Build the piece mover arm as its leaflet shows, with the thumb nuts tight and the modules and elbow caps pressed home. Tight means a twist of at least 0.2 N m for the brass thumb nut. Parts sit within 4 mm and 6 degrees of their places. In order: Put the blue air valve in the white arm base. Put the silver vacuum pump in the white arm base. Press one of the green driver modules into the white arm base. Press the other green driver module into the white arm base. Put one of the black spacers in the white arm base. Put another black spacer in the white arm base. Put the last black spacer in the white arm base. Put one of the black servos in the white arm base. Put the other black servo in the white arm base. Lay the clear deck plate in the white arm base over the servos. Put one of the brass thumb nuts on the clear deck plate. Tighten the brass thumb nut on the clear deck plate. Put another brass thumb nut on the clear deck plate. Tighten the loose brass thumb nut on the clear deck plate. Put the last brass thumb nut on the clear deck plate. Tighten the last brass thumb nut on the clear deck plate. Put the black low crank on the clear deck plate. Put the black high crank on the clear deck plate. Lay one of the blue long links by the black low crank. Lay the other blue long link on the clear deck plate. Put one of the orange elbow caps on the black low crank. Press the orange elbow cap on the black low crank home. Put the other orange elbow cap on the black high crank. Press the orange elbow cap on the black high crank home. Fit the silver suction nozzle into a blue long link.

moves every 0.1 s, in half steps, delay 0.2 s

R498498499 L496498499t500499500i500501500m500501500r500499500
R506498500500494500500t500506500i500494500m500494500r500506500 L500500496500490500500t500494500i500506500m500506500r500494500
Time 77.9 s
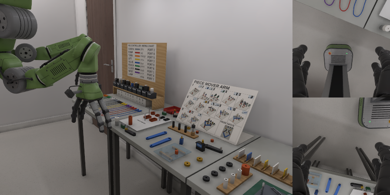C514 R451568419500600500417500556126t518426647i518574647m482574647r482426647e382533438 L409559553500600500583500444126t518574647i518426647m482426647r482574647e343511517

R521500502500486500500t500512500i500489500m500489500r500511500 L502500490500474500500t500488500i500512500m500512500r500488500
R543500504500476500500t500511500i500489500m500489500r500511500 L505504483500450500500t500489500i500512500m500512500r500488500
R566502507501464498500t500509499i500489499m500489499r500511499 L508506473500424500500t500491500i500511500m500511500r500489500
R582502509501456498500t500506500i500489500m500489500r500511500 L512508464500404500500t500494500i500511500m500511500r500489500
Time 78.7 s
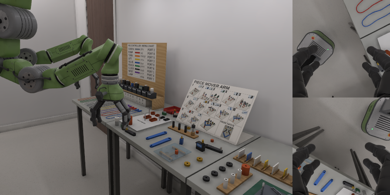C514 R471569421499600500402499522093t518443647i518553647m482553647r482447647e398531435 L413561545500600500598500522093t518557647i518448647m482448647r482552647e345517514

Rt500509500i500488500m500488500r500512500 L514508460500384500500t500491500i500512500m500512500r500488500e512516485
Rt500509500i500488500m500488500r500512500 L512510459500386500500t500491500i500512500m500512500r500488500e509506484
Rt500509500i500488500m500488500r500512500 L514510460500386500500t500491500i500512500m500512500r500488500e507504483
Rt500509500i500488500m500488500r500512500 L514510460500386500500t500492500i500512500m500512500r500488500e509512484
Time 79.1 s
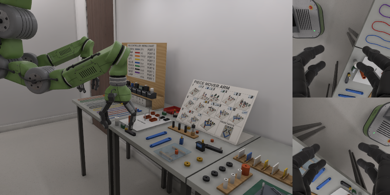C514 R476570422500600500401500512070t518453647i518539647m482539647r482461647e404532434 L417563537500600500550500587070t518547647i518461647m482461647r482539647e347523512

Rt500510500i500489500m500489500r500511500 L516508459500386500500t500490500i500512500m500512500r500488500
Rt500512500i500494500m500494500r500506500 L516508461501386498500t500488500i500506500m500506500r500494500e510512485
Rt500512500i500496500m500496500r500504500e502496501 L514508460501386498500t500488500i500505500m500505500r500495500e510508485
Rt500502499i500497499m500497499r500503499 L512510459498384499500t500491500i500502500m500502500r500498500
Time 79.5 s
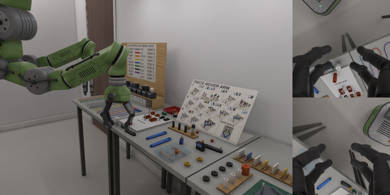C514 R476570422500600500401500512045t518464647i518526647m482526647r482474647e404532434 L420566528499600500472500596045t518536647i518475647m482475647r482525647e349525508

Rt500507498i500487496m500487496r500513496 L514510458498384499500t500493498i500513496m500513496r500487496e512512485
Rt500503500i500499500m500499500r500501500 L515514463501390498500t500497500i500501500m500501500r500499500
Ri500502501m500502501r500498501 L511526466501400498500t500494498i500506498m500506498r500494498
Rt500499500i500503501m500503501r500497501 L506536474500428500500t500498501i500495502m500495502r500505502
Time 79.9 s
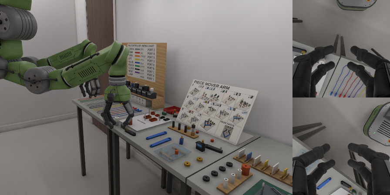C514 R476570422500600500401500512028t518473646i518518645m482518645r482482645e404532434 L424568520500600500411500545026t518524646i518482645m482482645r482518645e351528505

Rt500502501i500503501m500503501r500497501 L501540487498464499500i500496501m500496501r500504501
R497498501t500502500 L500530496t500501501
L496516500501498498500
Ri500501500m500501500r500499500
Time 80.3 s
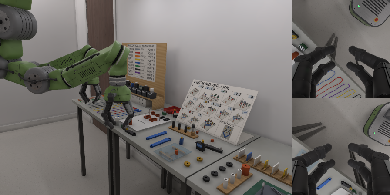C514 R476570422500600500401500512030t518476647i518521646m482521646r482479646e404532434 L425575516499600500400499504026t518521647i518479647m482480647r482520647e353533503

hold
hold
L498498499
hold
R494496500 L496496499
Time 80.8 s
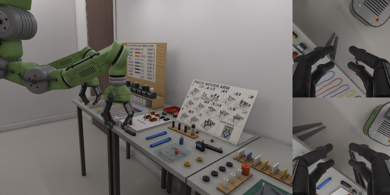C514 R476570422500600500401500512030t518477646i518523647m482523647r482477647e404532434 L425577516500600500400500504028t518522647i518478647m482478647r482522647e352535503

hold
hold
hold
hold
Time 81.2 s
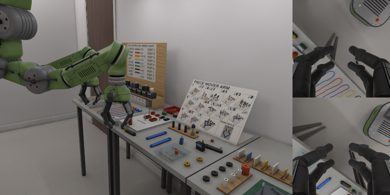C514 R476570422500600500401500512030t518477646i518523647m482523647r482477647e403532434 L425576516500600500400500504028t518522647i518478647m482478647r482522647e352535503

B502498499
B506493496
B513486492
R503502499 B520479487
B527473483
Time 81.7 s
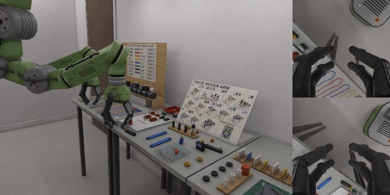C514 R476570421501600500401501513030t518477646i518523647m482523647r482477647e405532434 L426576516500600500400500504028t518522647i518478647m482478647r482522647e354535503

B533466480
B537461477
B541455474
B544452471
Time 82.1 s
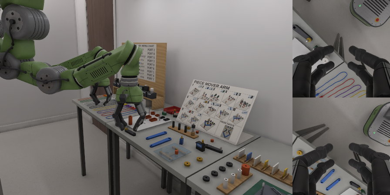C514 R490570417501600500401501517030t518477646i518523647m482523647r482477647e418532433 L444576514500600500400500509028t518522647i518478647m482478647r482522647e370535504

B548449470
B549448469
B550446468
B549446468
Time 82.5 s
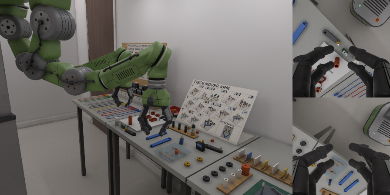C514 R513570408500600500403500525030t518477646i518523647m482523647r482477647e443532430 L475576508500600500401500517028t518522647i518478647m482478647r482522647e401535504

B549448469
B547450470
B544453472
B540457474
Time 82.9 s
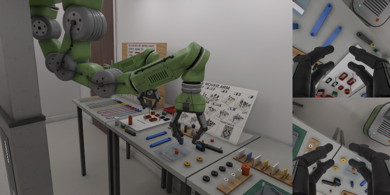C514 R539570396500600500406500534030t518477646i518523647m482523647r482477647e470532424 L510576499500600500403500525028t518522647i518478647m482478647r482522647e435535502

B536462477
B531468480
B525474484
B518481489
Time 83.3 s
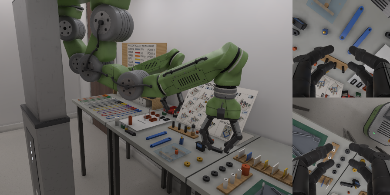C514 R559570384500600500409500541030t518477646i518523647m482523647r482477647e492532417 L538577489500600500405500533028t518522647i518478647m482478647r482522647e463535497

B511488493
B505495497
hold
hold
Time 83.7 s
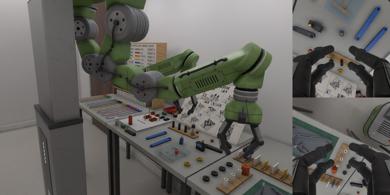C514 R568570377500600500410500544030t518477646i518523647m482523647r482477647e502532413 L551577483500600500407500536028t518522647i518478647m482478647r482522647e476535495

hold
hold
hold
E508502
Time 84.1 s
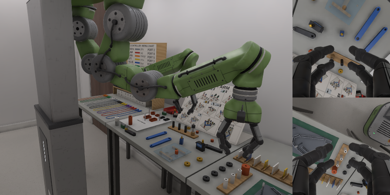C514 R567570377501600500410501544030t518477646i518523647m482523647r482477647e503532413 L550576483500600500407500536028t518522647i518478647m482478647r482522647e477535494

E532507
E565514
E595521
E610524
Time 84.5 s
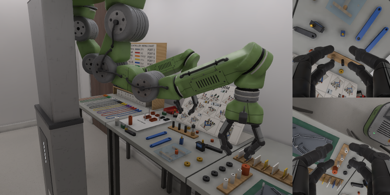C514 R568570377500600500410500544030t518477646i518523647m482523647r482477647e503532413 L551576483500600500407500536028t518522647i518478647m482478647r482522647e477535494

E605523
E579517
hold
hold
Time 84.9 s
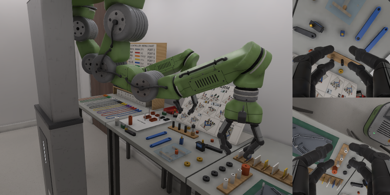C514 R568570377500600500410500544030t518477646i518523647m482523647r482477647e503532413 L551576483500600500407500536028t518522647i518478647m482478647r482522647e477535494

hold
hold
hold
hold
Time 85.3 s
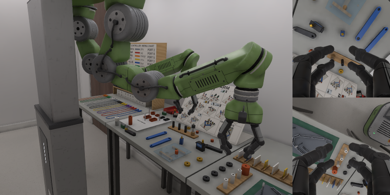C514 R568570377500600500410500544030t518477646i518523647m482523647r482477647e503532413 L551576483500600500407500536028t518522647i518478647m482478647r482522647e477535494

hold
L496512499
L496530499
L493556500
L492574497
L491584496
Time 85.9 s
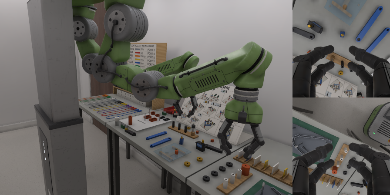C514 R568570377500600500410500544030t518477646i518523647m482523647r482477647e503532413 L550581483500600500407500536028t518522647i518478647m482478647r482522647e477537494

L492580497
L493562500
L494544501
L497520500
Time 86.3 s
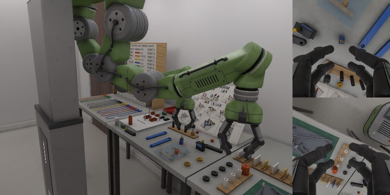C514 R568570377500600500410500544030t518477646i518523647m482523647r482477647e503532413 L549597482499600501407499536028t518522647i518478647m482478647r482522647e474544494

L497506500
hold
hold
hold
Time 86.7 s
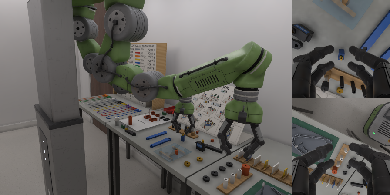C514 R568570377500600500410500544030t518477646i518523647m482523647r482477647e503532413 L549602482500600500407500536028t518522647i518478647m482478647r482522647e473546495

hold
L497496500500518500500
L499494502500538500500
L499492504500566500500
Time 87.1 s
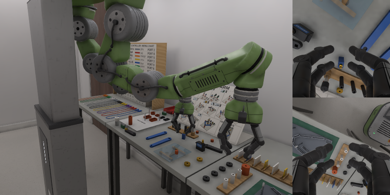C514 R568570377500600500410500544030t518477646i518523647m482523647r482477647e503532413 L549602482500600500407500537028t518522647i518478647m482478647r482522647e473546495

L500490507500588500500
L500486507498604499500
L498486509500612500500
L498486509500616500500
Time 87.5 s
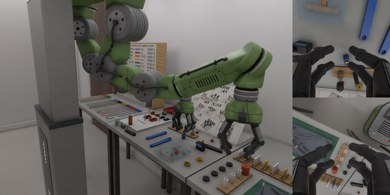C514 R568570377500600500410500544030t518477646i518523647m482523647r482477647e503532413 L550600483500600500437500578028t518522647i518478647m482478647r482522647e473545495

L501484508500620500500
L501484508500620500500
L500486510500618500500
L500486510500618500500
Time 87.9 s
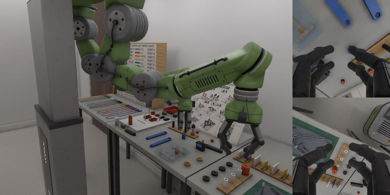C514 R568570377500600500410500544030t518477646i518523647m482523647r482477647e503532413 L550597485500600500515500599028t518522647i518478647m482478647r482522647e473542496

L500486507500618500500
L500484507501618498500
L500486507501618498500
L498486509500616500500
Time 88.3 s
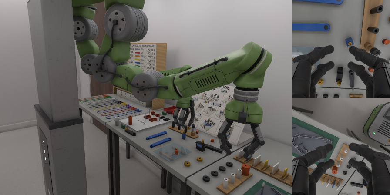C514 R568570377500600500410500544030t518477646i518523647m482523647r482477647e503532413 L550595486500600500584500554028t518522647i518478647m482478647r482522647e474539496

L501490508500612500500
Re501502498 L500510507500594500500e503482502
L499532504500570500500e500494503
L498544503498538499500e499508502
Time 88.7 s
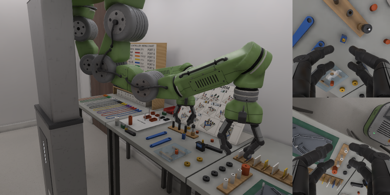C514 R568570377500600500410500544030t518477646i518523647m482523647r482477647e503532413 L551593488500600500597500477028t518522647i518478647m482478647r482522647e474535497

L499542502498514499500e499514502
L497524500
L497508500501500498500
hold
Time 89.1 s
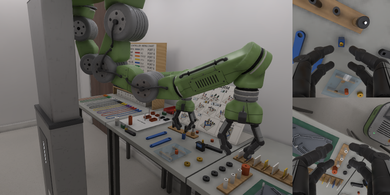C514 R568570377500600500410500544030t518477646i518523647m482523647r482477647e503532413 L551601488499600499589500454028t518522647i518478647m482478647r482522647e474536497

hold
L497510500
L497522500500502500500
L497532500
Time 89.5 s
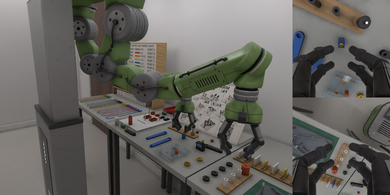C514 R568570377500600500410500544030t518477646i518523647m482523647r482477647e503532413 L551602488500600500589500454028t518522647i518478647m482478647r482522647e474536497

L497534500498502499500
L497534500
L499528502501502498500
L497516500
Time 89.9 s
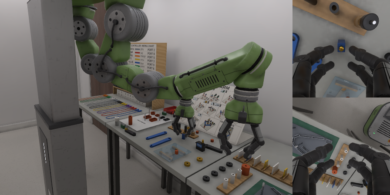C514 R568570377500600500410500544030t518477646i518523647m482523647r482477647e503532413 L551609489500600500588500453028t518522647i518478647m482478647r482522647e475538497

hold
hold
Lt500497500i500503500m500503500r500497500
Lt500495500i500505500m500505500r500495500
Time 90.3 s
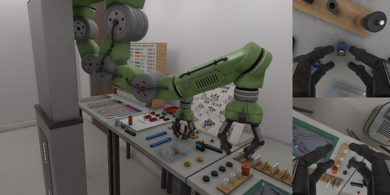C514 R568570377500600500410500544030t518477646i518523647m482523647r482477647e503532413 L551612488500600500588500452028t518522647i518478647m482478647r482522647e475539497

Lt500495500i500505500m500505500r500495500
Lt500495500i500505500m500505500r500495500
Lt500495500i500505500m500505500r500495500
Lt500495500i500505500m500505500r500495500
Lt500499500i500502500m500505500r500495500
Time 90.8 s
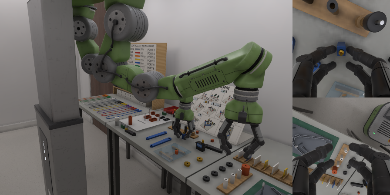C514 R568570377500600500410500544030t518477646i518523647m482523647r482477647e503532413 L551612489500600500588500452017t518516647i518483647m482483647r482517647e475539497

Li500500499m500505500r500495500
Lm500505500r500495500
Lm500505500r500495500
Lm500506500r500494500
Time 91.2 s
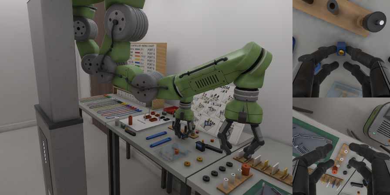C514 R568570377500600500410500544030t518477646i518523647m482523647r482477647e503532413 L551612489500600500588500452014t518515647i518485647m482489647r482511647e475539497

Lt500495498i500506498m500505497r500495497
Lt500489495i500515494m500513493r500487493
Lt500483492i500523489m500521487r500479487
Lt500483492i500524488m500522487r500478487
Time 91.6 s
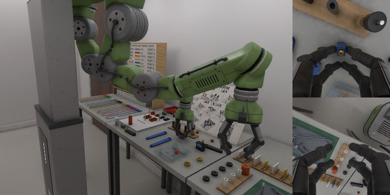C514 R568570377500600500410500544030t518477646i518523647m482523647r482477647e503532413 L551612489500600500588500452014t518514647i518484646m482493647r482507647e475539497

Li500524489m500521488r500479488
hold
hold
L497480500
L497460500
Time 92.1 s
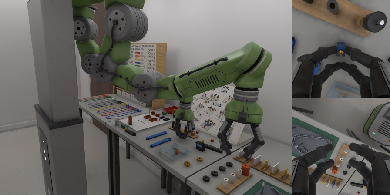C514 R568570377500600500410500544030t518477646i518523647m482523647r482477647e503532413 L551612489500600500588500452010t518512646i518486646m482495645r482505645e475539497

L499436502498498499500
L495422506500494500500
L490422530499474502500
L481436558499450502500
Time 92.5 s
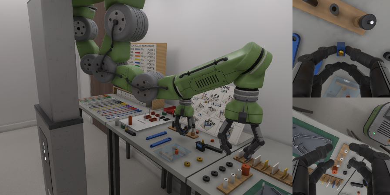C514 R568570377500600500410500544030t518477646i518523647m482523647r482477647e503532413 L551605489501600500588499453010t518512646i518486646m482495645r482505645e474538497

L473462590499422502500
L465484609500404503500
L463498620500394503500
L463500620502392501500
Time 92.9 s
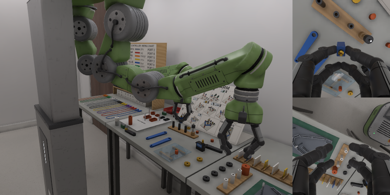C514 R568570377500600500410500544030t518477646i518523647m482523647r482477647e503532413 L548592499501600499599499483010t518512646i518486646m482495645r482505645e470536502

L463500620502392501500
L463500620500394503500
L464500618500394503500
L464500618502394501500
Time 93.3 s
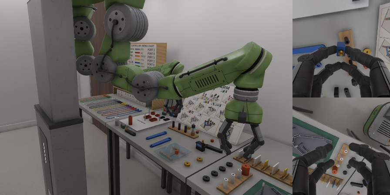C514 R568570377500600500410500544030t518477646i518523647m482523647r482477647e503532413 L541592524501600500583500555010t518512646i518486646m482495645r482505645e465540510

L464500618502394501500
L464500618500396500500
L465498616500398500500
L465502609502402501500
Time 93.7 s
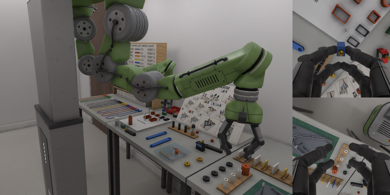C514 R568570377500600500410500544030t518477646i518523647m482523647r482477647e503532413 L534592548500600499522501597010t518512646i518486646m482495645r482505645e463542519

L471514588502420501500
L479528564502442501500
L487540538503466500500
L491548518501482498500
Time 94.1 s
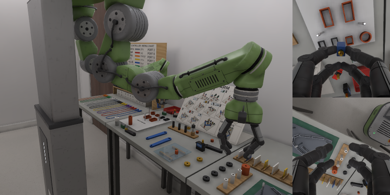C514 R568570377500600500410500544030t518477646i518523647m482523647r482477647e503532413 L527593570500600499456501590010t518512646i518486646m482495645r482505645e463542529

L494546505
L497538500
L498522499
L498508499
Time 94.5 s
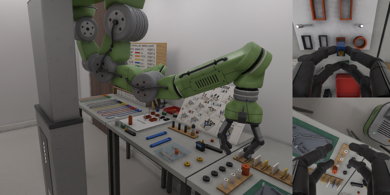C514 R568570377500600500410500544030t518477646i518523647m482523647r482477647e503532413 L526602575500600499442501581010t518512646i518486646m482495645r482505645e463545531

R497498500
hold
L497500500500498500500
L499502502500496500500
L499502502500496500500
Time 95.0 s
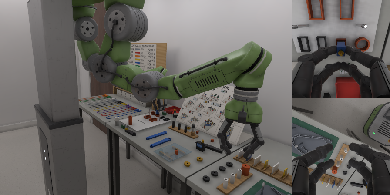C514 R567570377500600500410500544030t518477646i518523647m482523647r482477647e503532413 L526605575500600499442501581010t518512646i518486646m482495645r482505645e463546531

hold
L497500500500498500500
hold
hold
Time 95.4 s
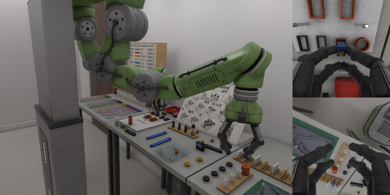C514 R568570377500600500410500544030t518477646i518523647m482523647r482477647e503532413 L526606575500600499440501580010t518512646i518486646m482495645r482505645e463546531

L498502499
L498506499
L497508500
L497508500
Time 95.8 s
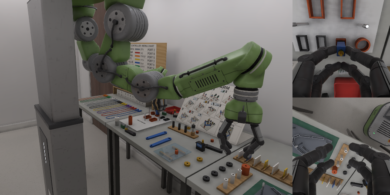C514 R567570377500600500410500544030t518477646i518523647m482523647r482477647e503532413 L526606575500600499440500580010t518512646i518486646m482495645r482505645e463546531

L497512500
L498514499
L498510499
hold
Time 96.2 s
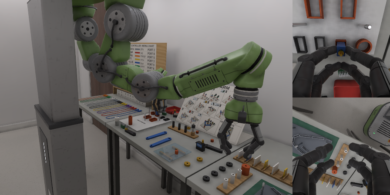C514 R567570377500600500410500544030t518477646i518523647m482523647r482477647e503532413 L526609575500600499440501580010t518512646i518486646m482495645r482505645e463546531

hold
L497500500t500488495i500518492m500516492r500484492
Lt500496499i500506498m500506498r500494498
Lt500501500i500499500m500499500r500501500
Lt500501500i500499500m500499500r500501500
